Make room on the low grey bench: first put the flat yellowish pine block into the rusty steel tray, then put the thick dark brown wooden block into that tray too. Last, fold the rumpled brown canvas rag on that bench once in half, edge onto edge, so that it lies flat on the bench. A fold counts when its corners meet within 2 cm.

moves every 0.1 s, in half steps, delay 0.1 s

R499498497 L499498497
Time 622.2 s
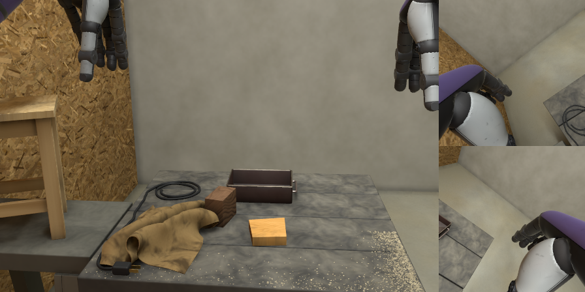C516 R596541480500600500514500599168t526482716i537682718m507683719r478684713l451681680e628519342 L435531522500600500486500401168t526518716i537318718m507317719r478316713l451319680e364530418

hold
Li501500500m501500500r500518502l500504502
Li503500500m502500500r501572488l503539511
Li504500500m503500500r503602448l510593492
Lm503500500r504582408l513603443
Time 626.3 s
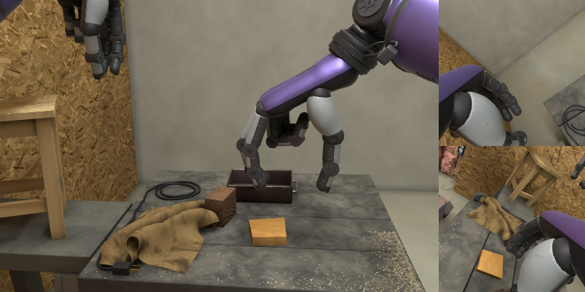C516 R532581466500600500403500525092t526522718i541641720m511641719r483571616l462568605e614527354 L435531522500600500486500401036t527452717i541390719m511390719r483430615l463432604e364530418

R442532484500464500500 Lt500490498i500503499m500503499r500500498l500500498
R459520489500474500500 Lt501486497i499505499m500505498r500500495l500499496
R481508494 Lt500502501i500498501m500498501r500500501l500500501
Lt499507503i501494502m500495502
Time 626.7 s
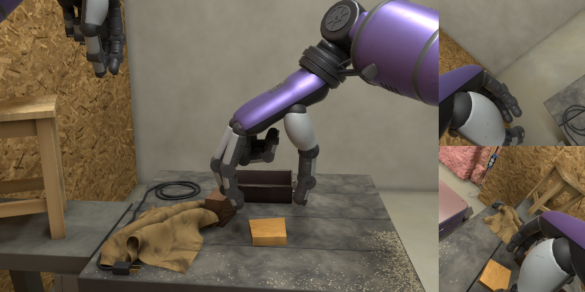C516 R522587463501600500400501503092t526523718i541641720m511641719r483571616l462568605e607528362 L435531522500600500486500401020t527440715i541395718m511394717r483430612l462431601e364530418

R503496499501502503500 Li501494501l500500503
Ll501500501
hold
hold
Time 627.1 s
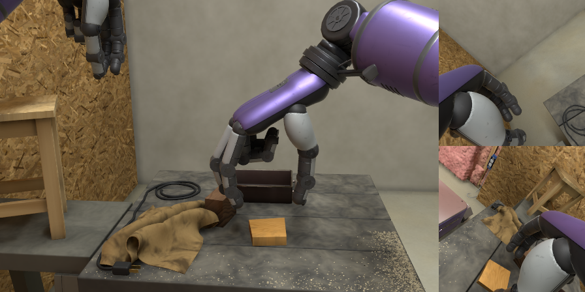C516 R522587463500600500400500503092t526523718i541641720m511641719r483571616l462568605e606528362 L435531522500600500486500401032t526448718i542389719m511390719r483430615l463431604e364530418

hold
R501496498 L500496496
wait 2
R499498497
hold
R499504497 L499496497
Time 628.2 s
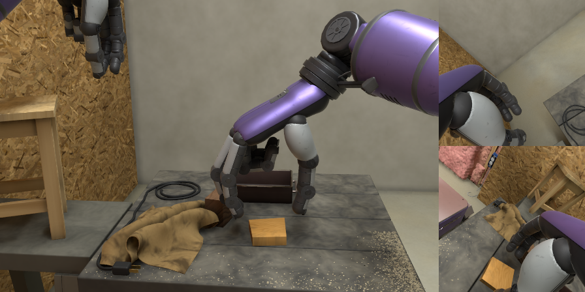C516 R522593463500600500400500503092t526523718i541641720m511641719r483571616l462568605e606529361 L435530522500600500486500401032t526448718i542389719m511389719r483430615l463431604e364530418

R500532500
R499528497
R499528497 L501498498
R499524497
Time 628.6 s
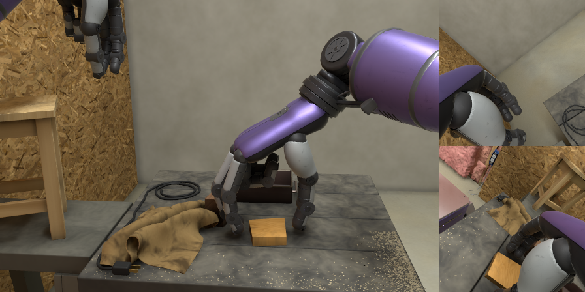C516 R522601463500600499400500503092t526523718i541641720m511641719r483571616l462568605e604531360 L435530522500600500486500401032t526448718i542389719m511389719r483430615l463431604e364530418

R501512498
R501504498
hold
hold
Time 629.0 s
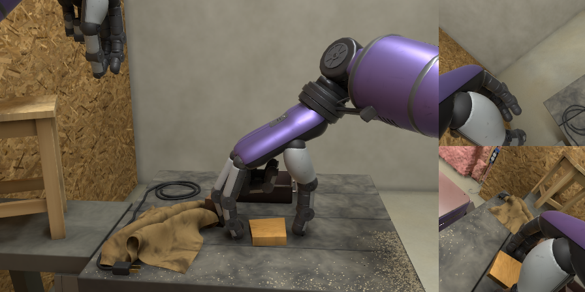C516 R522603463500600500400500503092t527522718i541641720m511641719r483571616l462568605e603532359 L435530522500600500486500401032t526448718i542389719m511389719r483430615l463431604e364530418

R501498498t499505500i500495500m500495500
R501494498
Rt500505500i500495500m500495500
Rt500504500i500495500m500495500
Rt500504500i500495500m500495500
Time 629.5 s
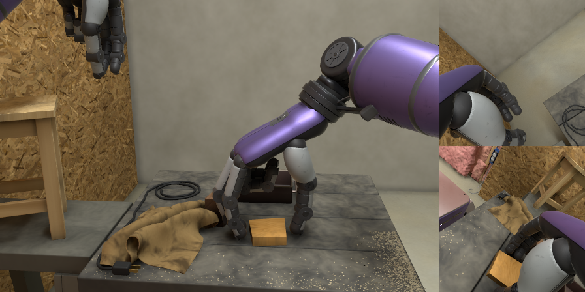C516 R522602463500600500400500503082t526528718i541636720m511635719r483571616l462568605e603532359 L435530522500600500486500401032t526448718i542389719m511389719r483430615l463431604e364530418

Rt500504500i500495500m500495500
Rt500504500i500494500m500495500
R501496498t500504500i500494500m500495500
Rt500505500i500494500m500495500
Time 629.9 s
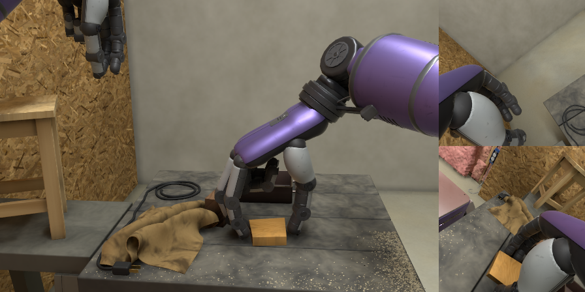C516 R522602463500600500400500503071t526532718i541629720m511629719r483571616l462568605e603532359 L435530522500600500486500401032t526448718i542389719m511389719r483430615l463431604e364530418

Rt500505500i500494500m500495500
Rt500501500i500499500m500499500
R498496499t500509499i500496499m500497499r499500498l501500498
R498482504t501518496i499493498m500493497r499500495l501501495
R499464508t502524495i499489497m500489496r500500495
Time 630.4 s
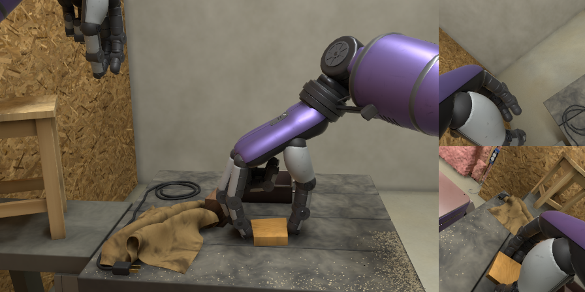C516 R522602463500600500400500503065t526534718i542624720m511626720r483571615l463569604e604532359 L435530522500600500486500401032t526448718i542389719m511389719r483430615l463431604e364530418

R499440517r500500495l501501496
R499426523t502523496i499488498m500488497r500501495l501501496
R498426534498502504500r500501495l501501496
R497436547499502506500r500501495l501501496
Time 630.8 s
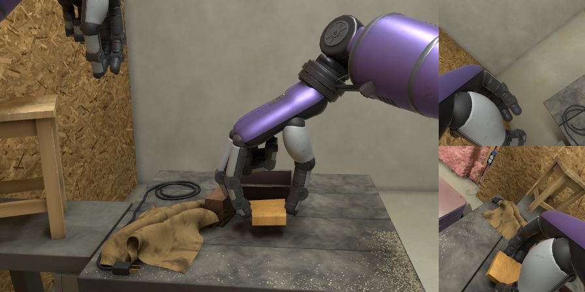C516 R522591467500600501400500503063t527536717i542624719m511625719r483571608l463570598e604529363 L435530522500600500486500401032t526448718i542389719m511389719r483430615l463431604e364530418

R499454563500504511500r500501495l500501496
R500470576500506515500
R501486590500508520500r499501495l500501496
R499496598502508520500
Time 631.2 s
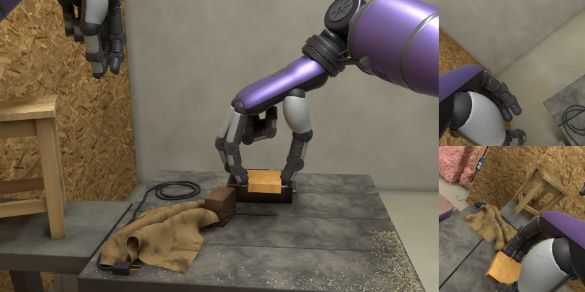C516 R521581480492600500400492505063t527536718i542624719m511625719r483572602l462572593e600525373 L435530522500600500486500401032t526448718i542389719m511389719r483430615l463431604e364530418

R498500601504510521500r499502497l500501497
R499500600507512518500
R500508591508510517500r500503499
R499516578510508513500
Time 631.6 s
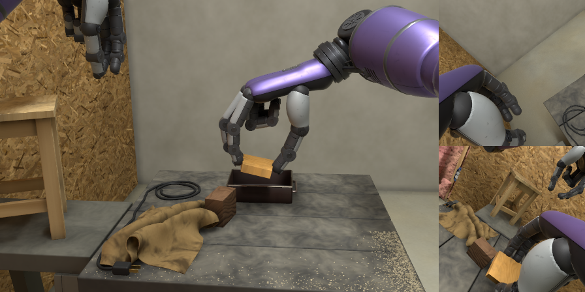C516 R520580502474596500404474510063t527536718i542624719m511625719r482573598l461573589e588521387 L435530522500600500486500401032t526448718i542389719m511389719r483430615l463431604e364530418

R498526560509508510500
R498532545508506506500
R500522526506504501500
R499508508
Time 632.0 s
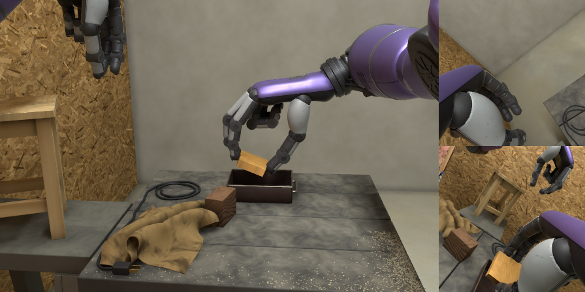C516 R519585517461592502409461512063t527536718i542624719m511625719r483575598l461573589e577513400 L435530522500600500486500401032t526448718i542389719m511389719r483430615l463431604e364530418

hold
hold
R502516494
R500536496
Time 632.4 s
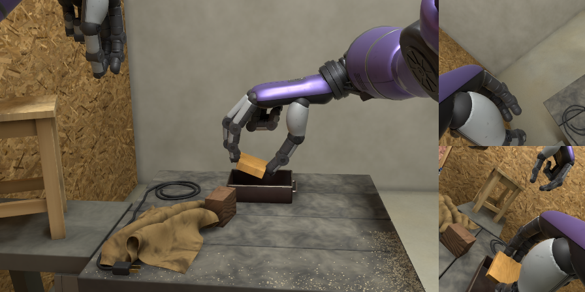C516 R519586518463593504408463512063t527536718i542624719m511625719r483575598l461573589e576513400 L435530522500600500486500401032t526448718i542389719m511389719r483430615l463431604e364530418

R498540495
R498530495
R499518493
R498514495t502518497i499491498m499492498
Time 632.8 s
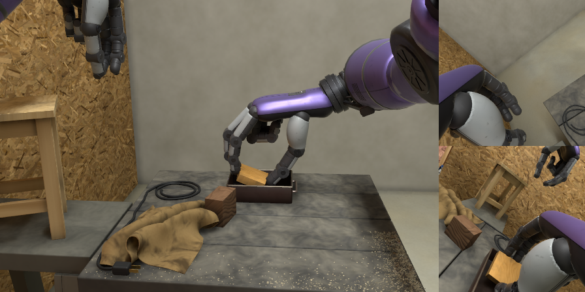C516 R519595518462592504408462512063t527536718i542624719m511625719r483575598l461573589e573512402 L435530522500600500486500401032t526448718i542389719m511389719r483430615l463431604e364530418

Rt500506499i500497499m500497499
R498498495t500499500i500501500m500501500l500500501
Rt500498500i500502500m500502500l500500501
Rt500497500i500503500m500503500l501500500
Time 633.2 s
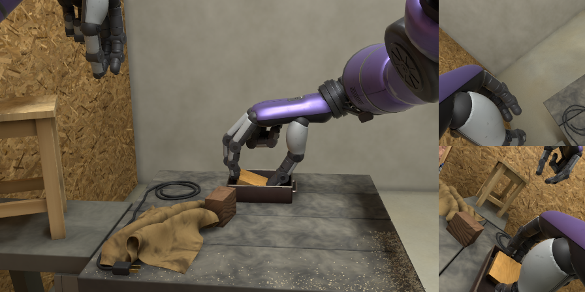C516 R519597519463593504408462512065t526534718i542624719m511626719r483575598l461573589e572512402 L435530522500600500486500401032t526448718i542389719m511389719r483430615l463431604e364530418

Rt500496500i500504500m500504500l501500499
Rt500492500i500509500m500507500r500499503l501497506
Rt500492500m500506500r500496511l501498505
Rt500493500r500498507l501497510
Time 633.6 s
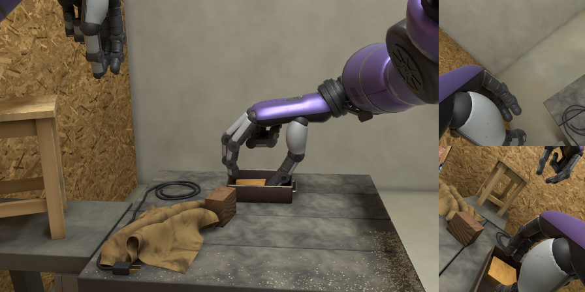C516 R519597518463593505408463512071t526532717i542629719m511630719r483575598l461573589e572512402 L435530522500600500486500401032t526448718i542389719m511389719r483430615l463431604e364530418

Rt500494500i499501500
Rr500497506l500500505
Rl501500503
R499496493r500498505l501500503
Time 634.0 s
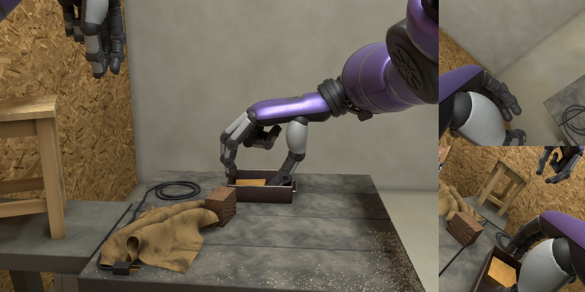C516 R519597519463593505408463512082t527528717i541635719m511635719r483571608l462569600e572512402 L435530522500600500486500401032t526448718i542389719m511389719r483430615l463431604e364530418

Rt499496501r500501503
R498496495l501499502
Rr500501502
R498496495
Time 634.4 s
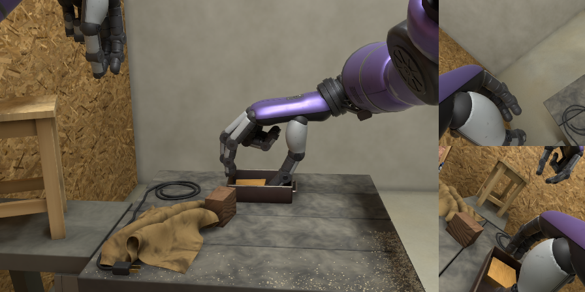C516 R518596518463593505408463512083t526526718i541635719m511635719r483570614l463569603e572513402 L435530522500600500486500401032t526448718i542389719m511389719r483430615l463431604e364530418

hold
Rt499499500
Rt499500500
hold
R500492496t499501500
R497472497501500494500
R495446496499500487500t500503500
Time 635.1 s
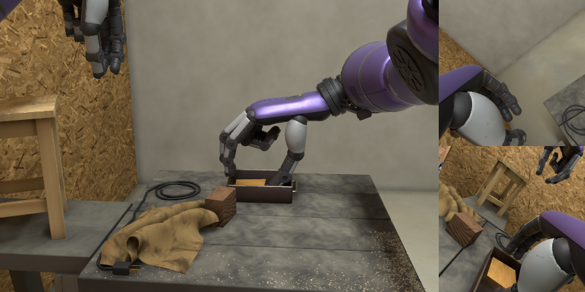C516 R518596519463593505408463512084t526525718i541635719m511635719r483570615l463568604e572513402 L435530522500600500486500401032t526448718i542389719m511389719r483430615l463431604e364530418

R491432492499502482500
R489436485499504482500t501503500i500498500m500497500
R480454470498506484500t500510500i500489500m500489500e520504489
R474468454497508488500t500503500i500499500m500499500
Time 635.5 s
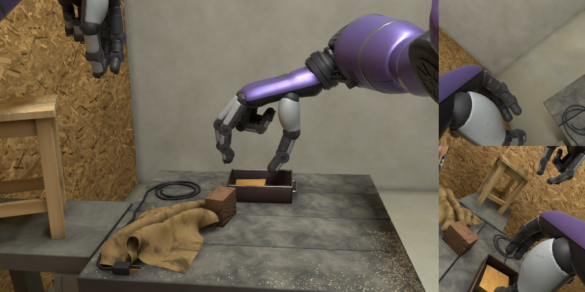C516 R517585517477597504404476515081t526528718i541635719m511635719r483570615l463568604e579516396 L435530522500600500486500401032t526448718i542389719m511389719r483430615l463431604e364530418

R464478437495512491500t501510499i500496500m500497499r499501497l500501497
R457480427497514492500t500504500i500496500m500496500r499500500l500501500
R454486419495514491500t500504500i500495500m500495500r500500501l500500501
R452488419495514491500t500499500i501500500m500501500
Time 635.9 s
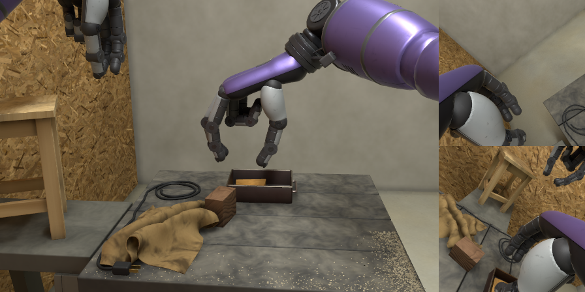C516 R510579505489599504404488525064t527538718i541627719m511628719r482571614l462569603e588523385 L435530522500600499486499401032t526448718i542389719m511389719r483430615l463431604e364530418

R451488420493514491500t500509498i500496499m500497499r500500498l501500498
R452488419491514490500t500500499i500499500m499500500r500500501l501500500
R464490441492508494500t500505500i499497500m500496500r500500498l501500499
R484496471494502498500t501510499i499495499m500494499r500500495l501501496
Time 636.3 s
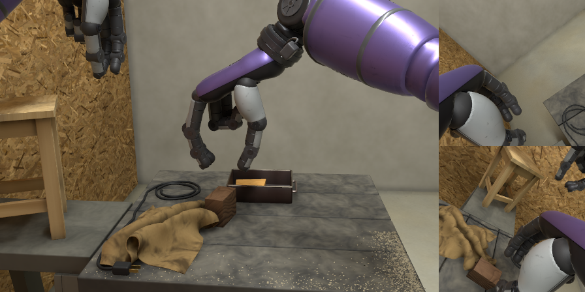C516 R501577488499600503408498539055t527542717i541623719m511625718r483570614l463569603e592529376 L435530522500600499486499401032t526448718i542389719m511389719r483430615l463431604e364530418

Rt501513498i499493499
Rt499494501i501502501m500502501r500500503l500499503
Rr500500504l500499503
R498510499497498501500i501505501r500500504l500500503
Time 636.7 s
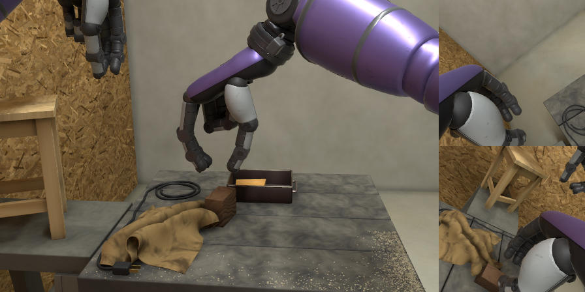C516 R499576484501600501408500540044t527550716i541619719m511620718r483570611l463569601e592529375 L435530522500600500486500401032t526448718i542389719m511389719r483430615l463431604e364530418

R500532500l500500501
R501546498
R500548496
R499540497
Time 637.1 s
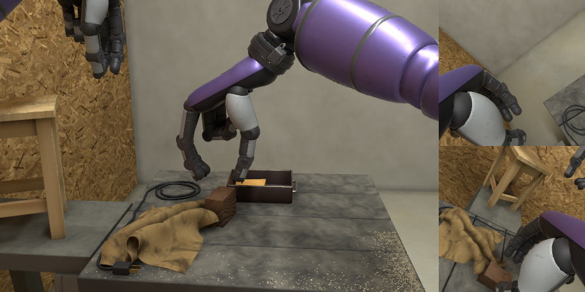C516 R499582484500600499408501539059t526539718i542624720m511624719r483570615l462568604e591530375 L435530522500600500486500401032t526448718i542389719m511389719r483430615l463431604e364530418

R499536497
R501532498
R500530496
R499520497
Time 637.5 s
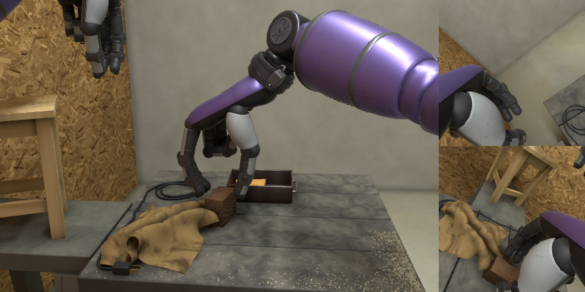C516 R499591484500600499408501539059t526539718i542624720m511624719r483570615l462568604e590533373 L435530522500600500486500401032t526448718i542389719m511389719r483430615l463431604e364530418

hold
hold
hold
hold
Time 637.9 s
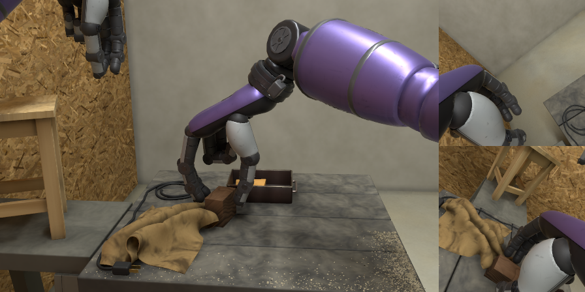C516 R499594484500600500408500539059t526539718i542624720m511624719r483570615l462568604e589533372 L435530522500600500486500401032t526448718i542389719m511389719r483430615l463431604e364530418

Rt500506500i500494500m500495500
hold
Rt500506500i500494500m500495500
Rt500505500i500494500m500495500
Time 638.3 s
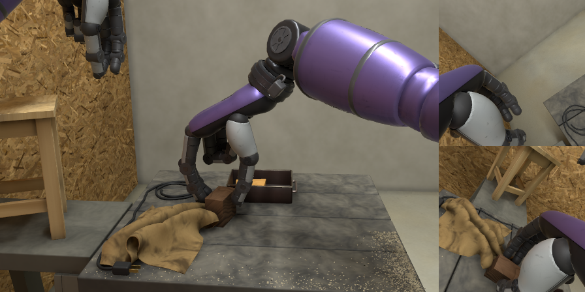C516 R499594484500600500408500539048t526545718i542619720m511619719r483570615l462568604e589533371 L435530522500600500486500401032t526448718i542389719m511389719r483430615l463431604e364530418

Rt500504500i500494500m500495500
Rt500504500i500494500m500495500
Rt500505500i500493500m500495500
Rt500500499i500498500m500495500
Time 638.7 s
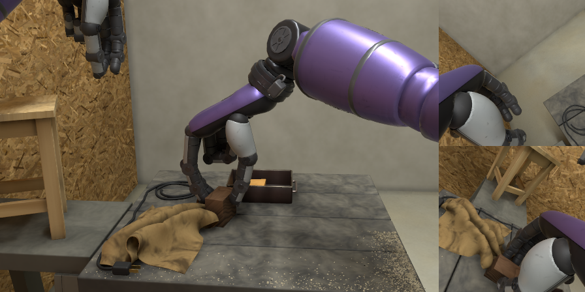C516 R499594484500600500408500539038t526549718i542613720m511614720r483570615l462568604e589533371 L435530522500600500486500401032t526448718i542389719m511389719r483430615l463431604e364530418

Rt500506499i499495499m500497499l501500500
Rt501515496i498491497m500493497r500501496l501501497
Rt502524494i498487496m500490496r500500495l501501495
Rt502525494i498487496m499489496r500500495
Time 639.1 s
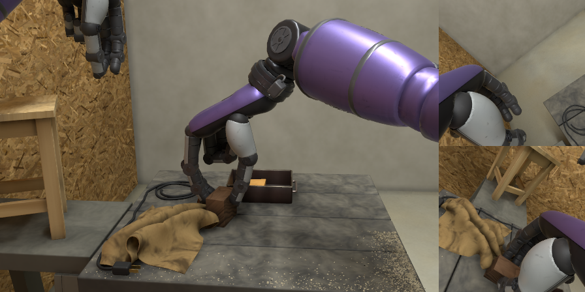C516 R499594484500600500408500539035t526549718i541610720m511611719r483571613l463569602e589533371 L435530522500600500486500401032t526448718i542389719m511389719r483430615l463431604e364530418

Rr500500495l501501496
Rr500501495l501501496
Rr499501495l501501496
Rr499501495l500501496
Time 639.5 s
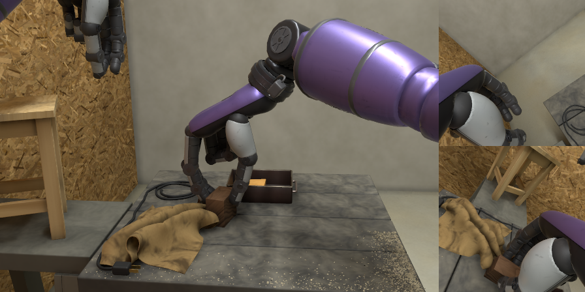C516 R499594484500600500408500539034t526550718i541610720m511611719r483571606l463570596e589533371 L435530522500600500486500401032t526448718i542389719m511389719r483430615l463431604e364530418

Rr499501495l500501496
hold
Rr500502496l500501496
hold
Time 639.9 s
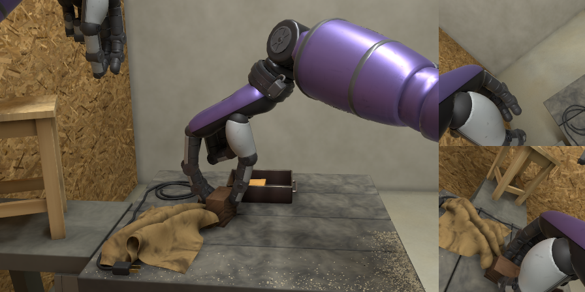C516 R499594484500600500408500539034t526550718i541610720m511611719r483571601l462572592e589533371 L435530522500600500486500401032t526448718i542389719m511389719r483430615l463431604e364530418

R500494500
R502486501r499503499l500501499
R505472504
R511450509
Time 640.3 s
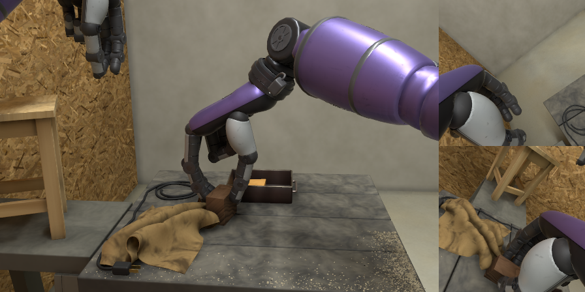C516 R499593484500600500408500539034t526550718i541610720m511611719r483573598l461573589e589533372 L435530522500600500486500401032t526448718i542389719m511389719r483430615l463431604e364530418

R517432516
R527434524500496500500
R537450535500490500500
R552472551497486501500
